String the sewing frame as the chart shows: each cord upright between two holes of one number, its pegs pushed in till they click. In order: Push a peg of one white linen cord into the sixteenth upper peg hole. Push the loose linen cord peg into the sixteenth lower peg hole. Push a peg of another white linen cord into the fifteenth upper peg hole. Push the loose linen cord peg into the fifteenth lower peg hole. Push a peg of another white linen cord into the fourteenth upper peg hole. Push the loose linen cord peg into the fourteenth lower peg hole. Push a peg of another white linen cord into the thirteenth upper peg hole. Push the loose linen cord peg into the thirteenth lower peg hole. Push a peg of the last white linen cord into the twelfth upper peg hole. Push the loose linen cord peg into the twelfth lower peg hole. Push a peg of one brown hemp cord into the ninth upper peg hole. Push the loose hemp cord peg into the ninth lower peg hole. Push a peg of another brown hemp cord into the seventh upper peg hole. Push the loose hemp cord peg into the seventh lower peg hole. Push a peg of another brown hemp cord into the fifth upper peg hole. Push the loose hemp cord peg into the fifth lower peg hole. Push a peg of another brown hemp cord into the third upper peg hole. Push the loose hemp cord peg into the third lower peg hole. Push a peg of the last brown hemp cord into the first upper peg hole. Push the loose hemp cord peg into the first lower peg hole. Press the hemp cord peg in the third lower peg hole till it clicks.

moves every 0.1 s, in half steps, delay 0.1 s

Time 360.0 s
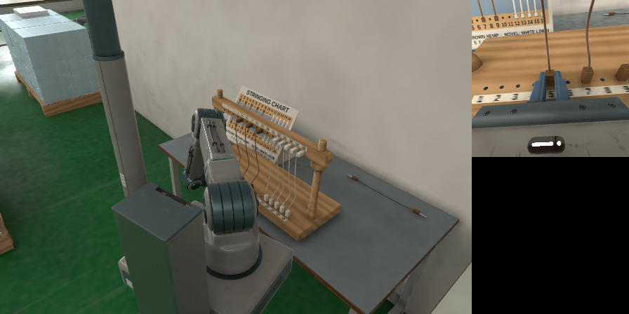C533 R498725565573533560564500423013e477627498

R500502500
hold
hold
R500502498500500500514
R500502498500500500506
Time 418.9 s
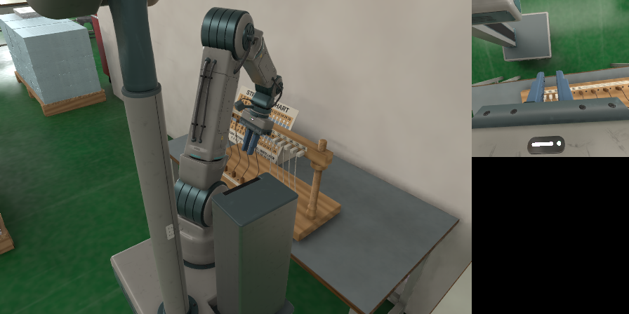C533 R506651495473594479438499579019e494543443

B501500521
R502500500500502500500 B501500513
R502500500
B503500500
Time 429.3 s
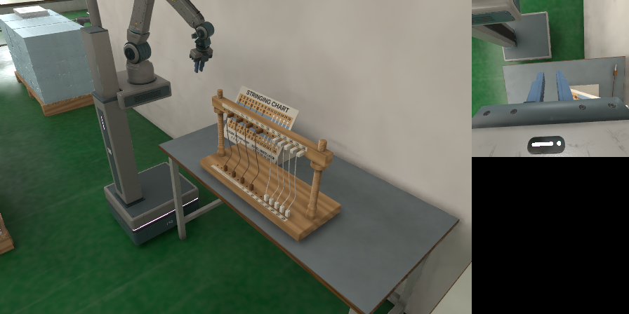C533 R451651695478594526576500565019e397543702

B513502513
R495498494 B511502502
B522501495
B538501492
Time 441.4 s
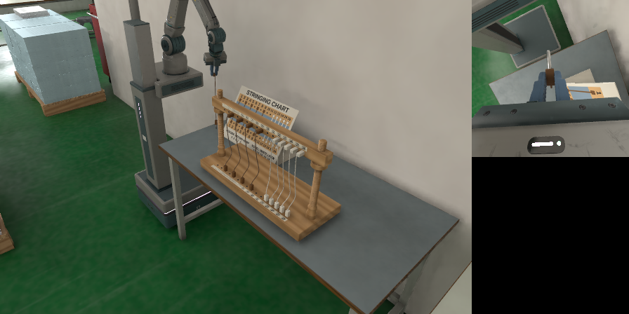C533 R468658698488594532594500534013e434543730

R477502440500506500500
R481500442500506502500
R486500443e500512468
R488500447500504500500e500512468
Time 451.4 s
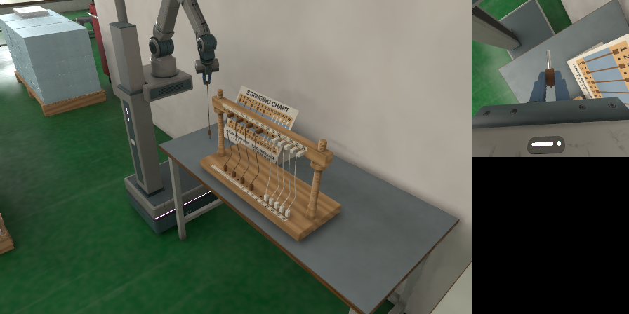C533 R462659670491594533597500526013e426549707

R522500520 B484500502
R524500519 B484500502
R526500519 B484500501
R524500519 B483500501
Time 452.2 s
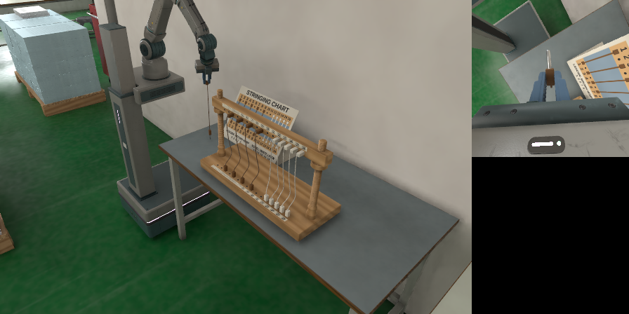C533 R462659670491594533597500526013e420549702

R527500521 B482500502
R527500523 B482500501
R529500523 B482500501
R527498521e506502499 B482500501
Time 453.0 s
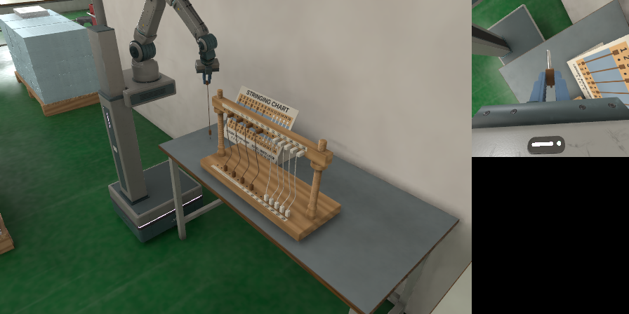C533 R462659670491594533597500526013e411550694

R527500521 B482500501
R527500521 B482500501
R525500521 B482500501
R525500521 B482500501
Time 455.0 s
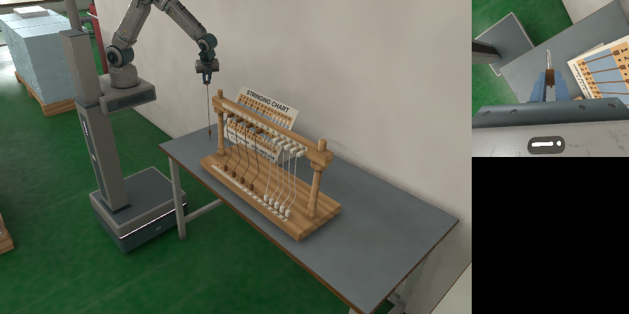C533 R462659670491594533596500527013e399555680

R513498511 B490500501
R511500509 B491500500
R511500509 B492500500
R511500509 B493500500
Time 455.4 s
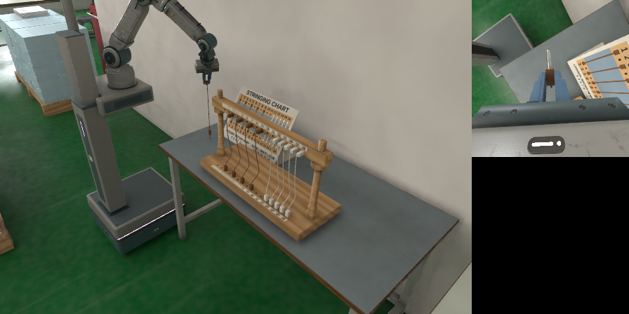C533 R461659670491594533597500526013e398556678

R511500509 B493500501
R509500507 B494500501
R507500507 B495500501
R507498505 B496500500
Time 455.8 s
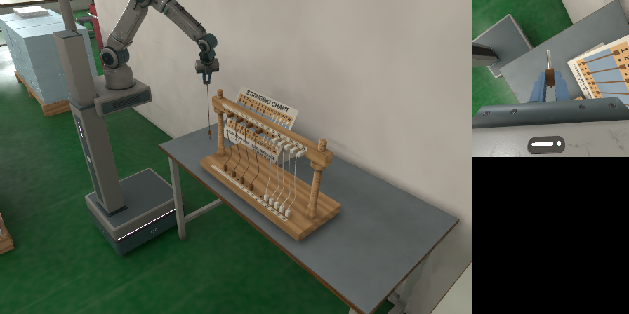C533 R461659670491594533596500526013e397557677

B496500500
R504500502
B498500500
hold
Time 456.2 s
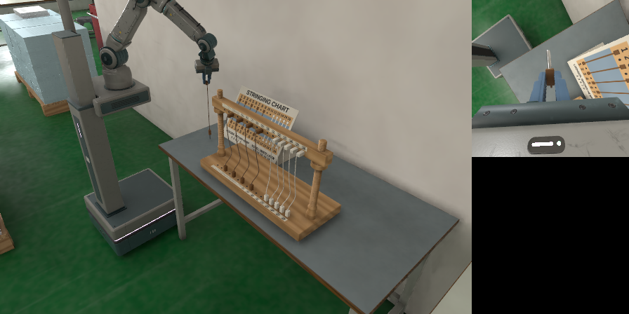C533 R461659670491594533596500526013e397557676

hold
R500498496500502500500
R499500494 B499500501
R500500496 B499500502
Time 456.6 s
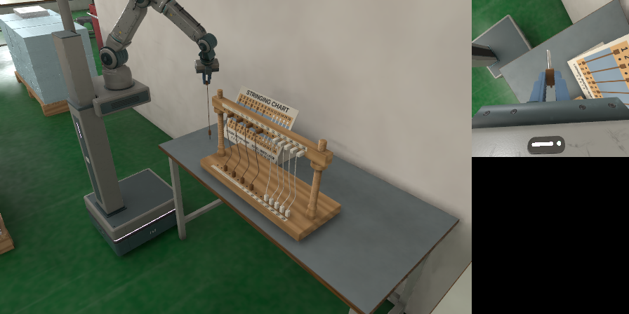C533 R461659669491594533597500526013e396557676

R500500498 B499500504
B499500505
R502500500500502500500 B498500507
R502500496 B498500507
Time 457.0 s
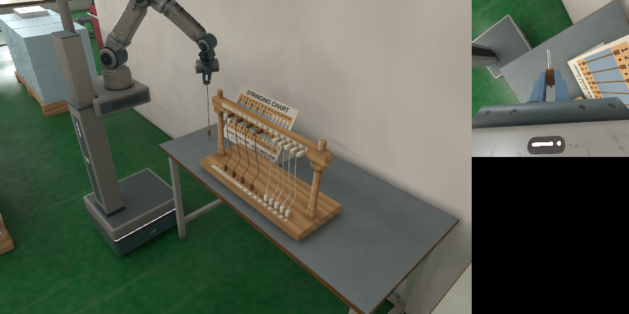C533 R461659670491594533596500526013e396557676

R503500494500502500500 B497500508
R503500492500502500500 B497500508
R503500490500504500500 B497500509
R501498488 B497500510
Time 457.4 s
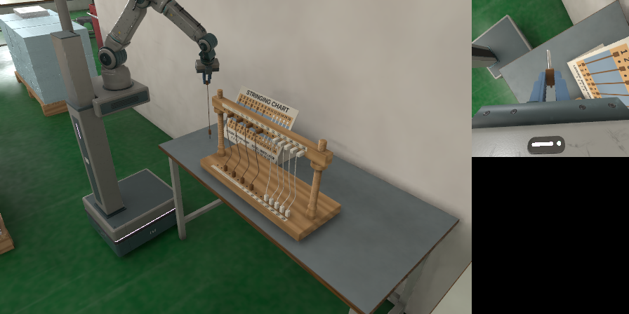C533 R461659671491594533596500527013e396558676

R503500490500504500500 B497500511
R503500488500504500500 B496500512
R502500486500504500500 B496500513
R504500483500504500500 B495500514
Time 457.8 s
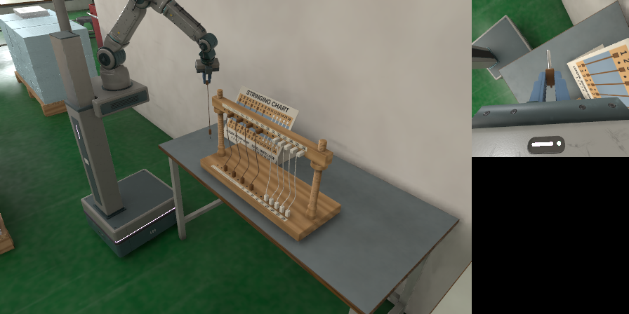C533 R461659672490594533596500527013e396558677

R504500483500506500500 B495500515
R504498483500506500500 B495500515
R504498481500506500500 B495500516
R504500479500506500500 B495500517
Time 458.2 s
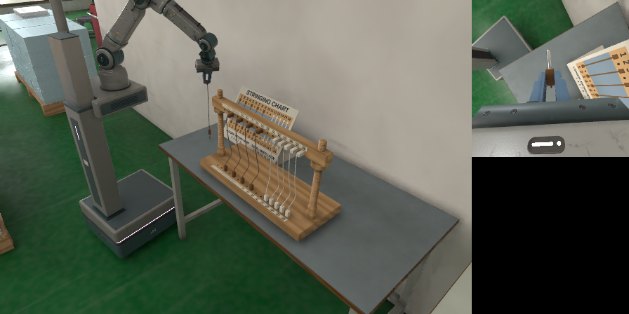C533 R462659672490594533596500528013e395559677

R504500477500506500500 B494500518
R506500477500506500500 B494500518
R506500477500506500500 B494500519
R506500477500508500500 B494500520
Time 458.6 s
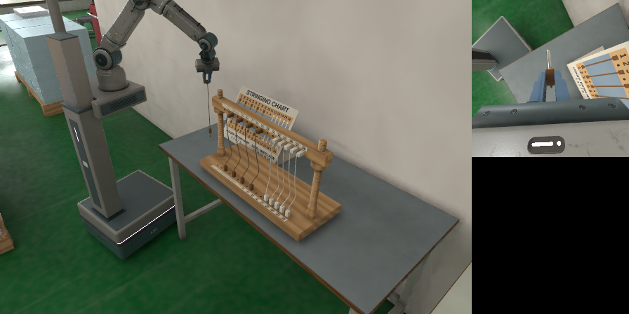C533 R461659673490594533596500528013e394560677

R505500475500508498500e498504482 B493500521
R505500473500508498500 B493500521
R505498471500508500500 B493500521
R507498471500508500500 B493500522
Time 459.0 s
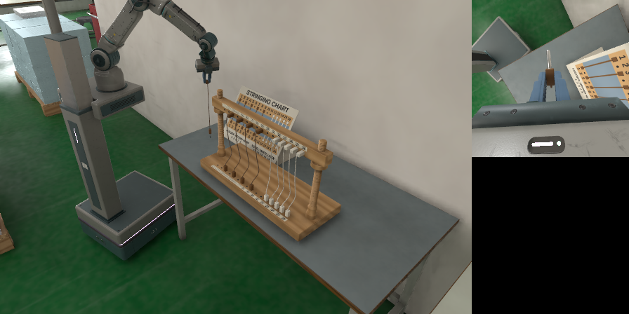C533 R461659674490594533596500529013e393561676

R507500471500508500500 B492500523
R505500471500508500500 B492500523
R505500469500510500500 B492500523
R505500469500510500500 B493500524
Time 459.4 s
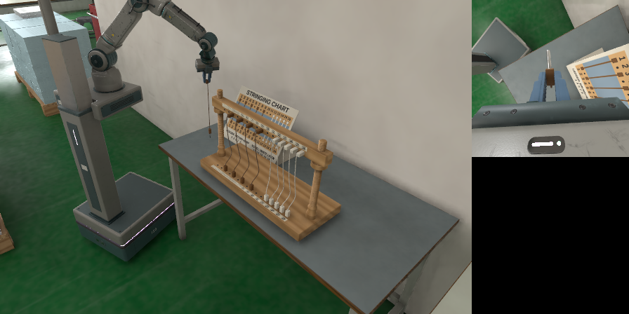C533 R461659674490594533596500529013e392562675

R507500469500510500500 B492500525
R507500469500510500500 B492500525
R506500465500510500500 B492500525
R506500465500510500500 B492500525
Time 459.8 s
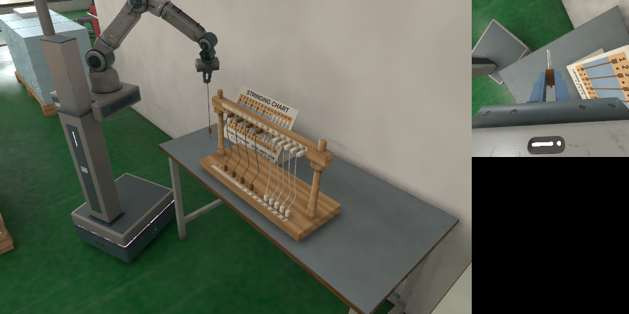C533 R461659675490594533596500529013e391563675

R506500467500510500500 B491500526
R506500465500510500500 B491500526
R506500463500510500500 B492500526
R506500465500510500500 B492500526
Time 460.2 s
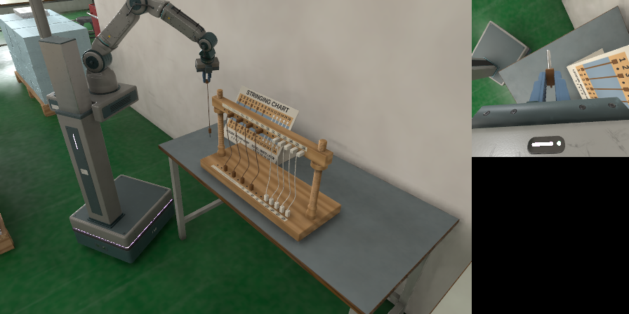C533 R461659675490594533596500529013e390564674

R506500465500510500500 B491500527
R506498463500510500500 B491500527
R506498463500510500500 B491500526
R508500465500510500500 B492500526
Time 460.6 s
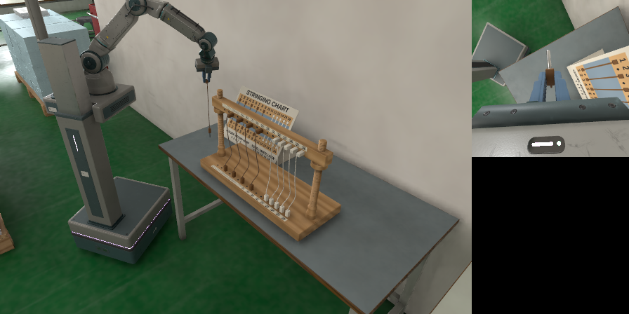C533 R461659675490594533596500529013e389566673

R508502463500510500500 B492500526
R506500461500510500500 B491500527
R506500463500510500500 B491500526
R506498463500512498500 B491500526
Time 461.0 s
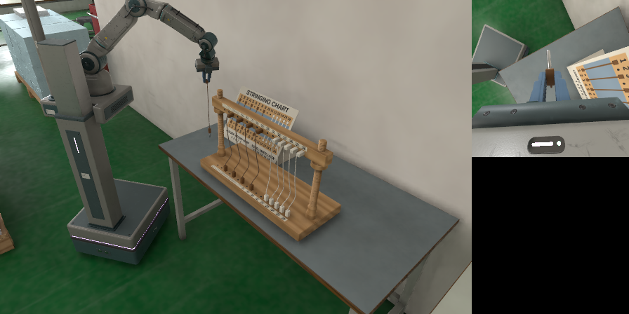C533 R461659675489594533595500530013e389567672

R506500465500512498500 B492500526
R506500465498510500500 B492500526
R506500463498510500500 B492500525
R508500463500510500500 B492500524
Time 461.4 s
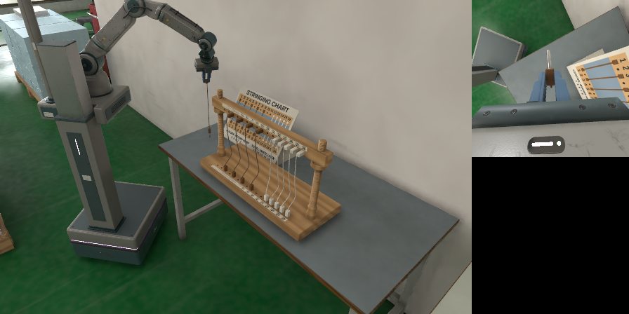C533 R461659675490594532596500529013e388567672

R506500463500510500500 B492500524
R506500465500510500500 B492500524
R506500467500510500500 B492500524
R506500467500510500500 B492500524
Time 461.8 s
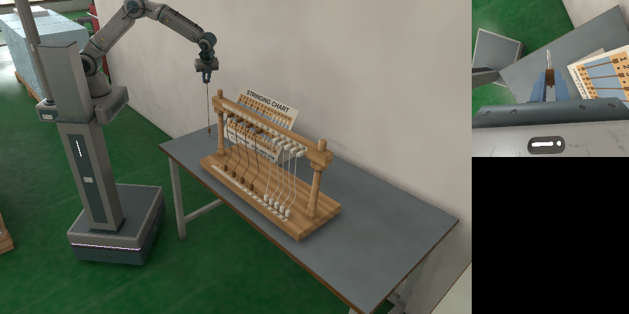C533 R461659675490594533596500529013e387569670

R504500467500510500500 B492500523
R504498465500508500500 B493500522
R506498465500508500500 B493500522
R507500469500508500500 B493500521
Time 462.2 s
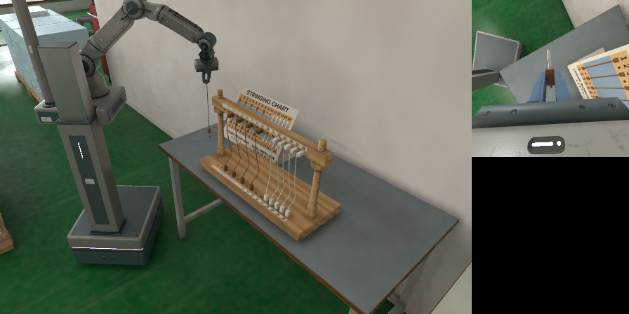C533 R460659674490594533596500529013e386569669

R507500469500510500500 B493500521
R505500469500510500500 B494500520
R505500469500508500500 B494500519
R505500471500508500500 B494500518
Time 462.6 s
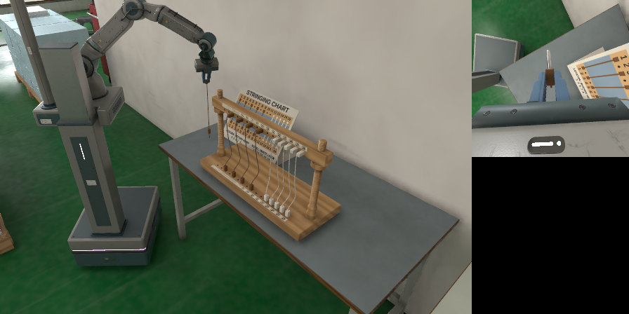C533 R460659674490594533596500528013e386570668

R505500471500508500500 B494500517
R503500473500508500500 B494500517
R503500475500506500500 B494500517
R503500475500506500500 B495500516
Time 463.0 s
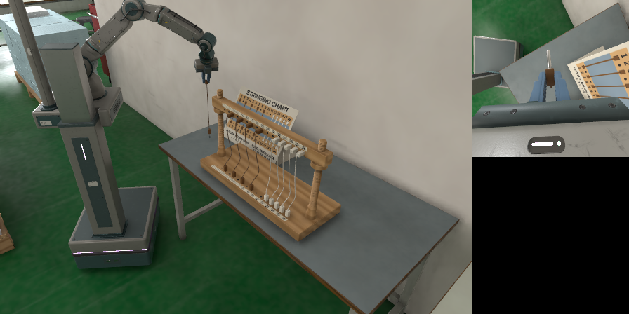C533 R460659673490594533596500528013e386570667

R505500475500506500500 B495500515
R505498475500506500500 B496500513
R504498477500506500500 B496500513
R504500477500506500500 B496500512
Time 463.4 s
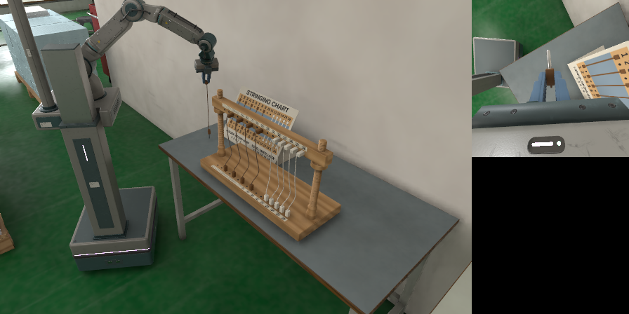C533 R461659672490594533596500528013e386571666

R502500482500506500500 B496500511
R504500481500506500500 B496500510
R502498484 B497500509
R502500484500504500500 B497500509
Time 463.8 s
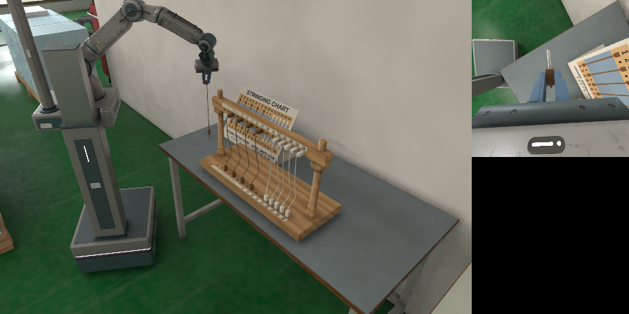C533 R461659671491594533596500527013e386571665

R502500486500504500500 B498500508
R502500486500504500500 B498500507
R503500488 B498500505
R501500488500504500500 B498500504
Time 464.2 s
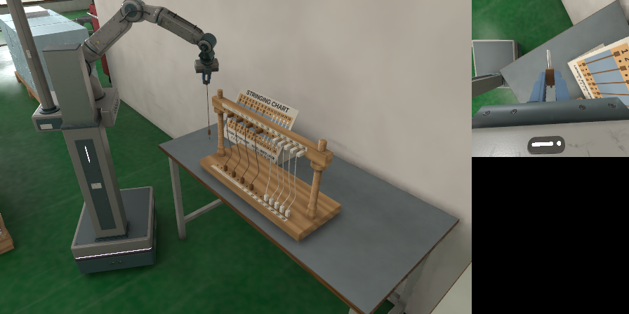C533 R461659670491594533596500526013e386571664

R501500488 B499500503
R501498492 B499500503
R502498496
hold
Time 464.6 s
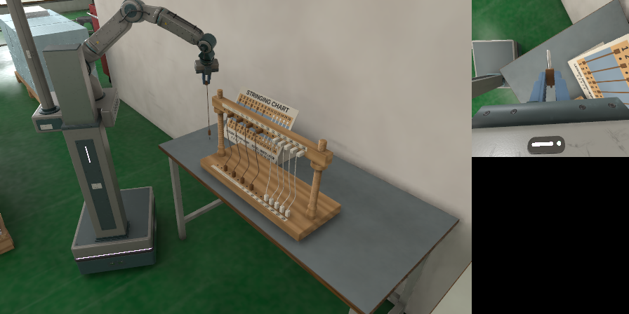C533 R461659669491594533597500526013e386572663

R498500502
R499500506 B500500498
R499500508 B499500496
R499500506 B498500494
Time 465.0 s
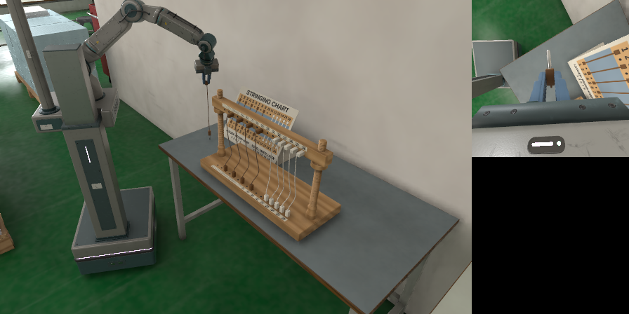C533 R461659670491594533597500526013e386571663

R499500508 B497500492
R497500512500498500500 B497500492
R496500519 B497500491
R496498523500496500500e494494503 B496500490
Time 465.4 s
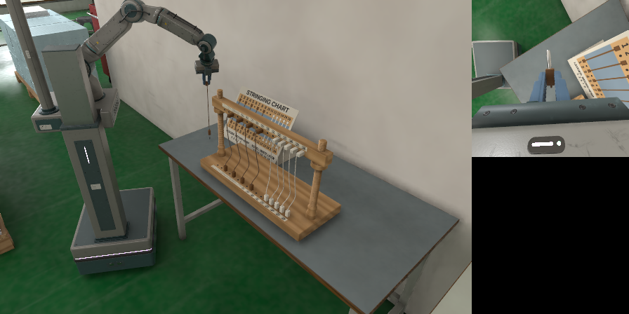C533 R461659668491594533597500524013e386571662

R495498527 B495500488
R495498527500496500500 B495500488
R494500533500496500500 B495500487
R494500539500494500500 B494500486
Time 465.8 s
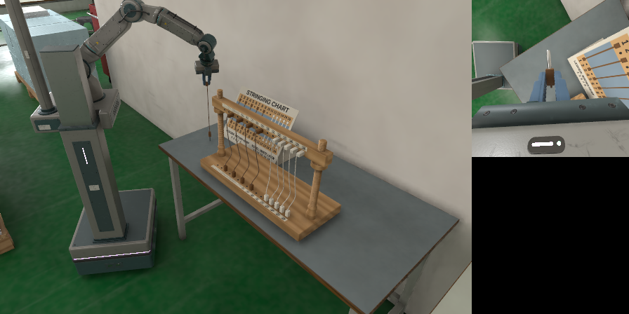C533 R462659666492594533597500524013e386570659

R495500541 B493500484
R494500539500496500500 B493500483
R493500545500494500500 B493500482
R491500549500492500500 B492500482
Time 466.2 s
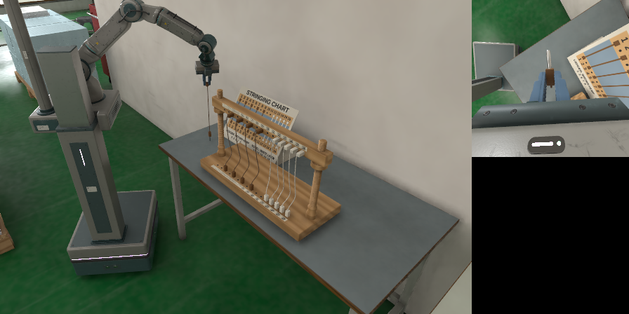C533 R462659665492594533597500523013e386570657

R492500551500492500500 B492500481
R492498551500494500500 B492500480
R490498555500494500500 B491500478
R490500557500492500500 B491500477
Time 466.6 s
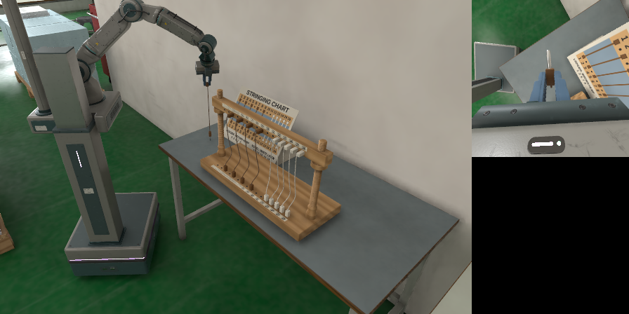C533 R462659664492594533598500522013e387569654

R490500557500492500500 B491500477
R491500561500492500500 B491500477
R489500568500490500500 B490500476
R489500566500490500500 B490500476
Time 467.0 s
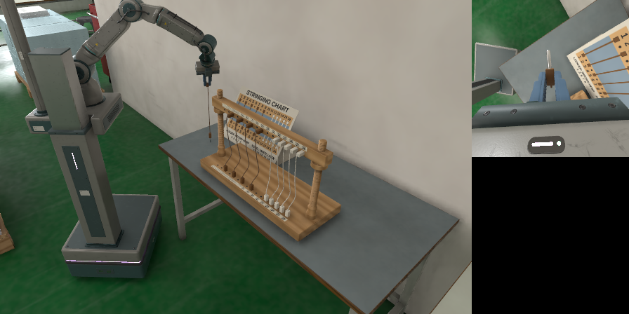C533 R463659663492594533598500521013e387568652

R489498566502490500500 B489500475
R490498570502490500500 B489500475
R490500570500490500500 B490500474
R490500570500492500500 B490500474
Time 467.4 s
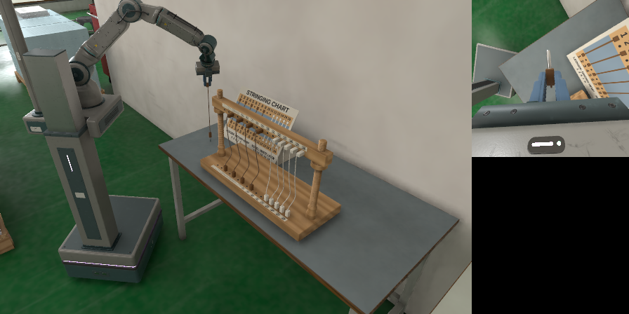C533 R463659662492594534598500522013e387568648

R490500572500492500500 B489500474
R490498572500490500500 B489500474
R490500572500490500500 B489500474
R490500574500490500500 B490500474
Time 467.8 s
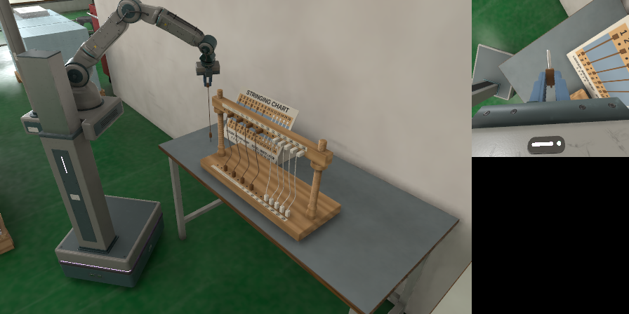C533 R464659662493594534598500521013e388568644

R488500574500490500500 B490500474
R488498572500490498500 B490500474
R488500572500490500500e496500523 B489500475
R490500570500490500500 B489500475
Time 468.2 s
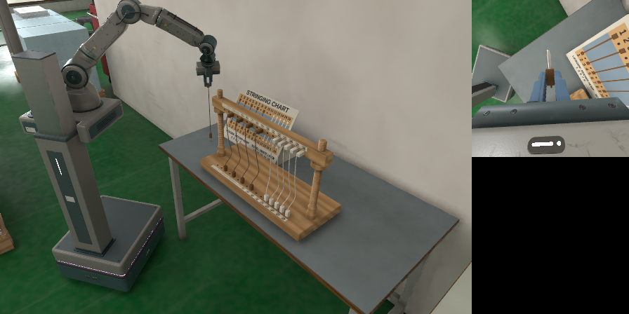C533 R463659662493594533598500520013e387567640

R490500570500490500500 B490500475
R490498570500490500500 B490500475
R490500570500490500500 B490500477
R489500566500490500500 B490500477
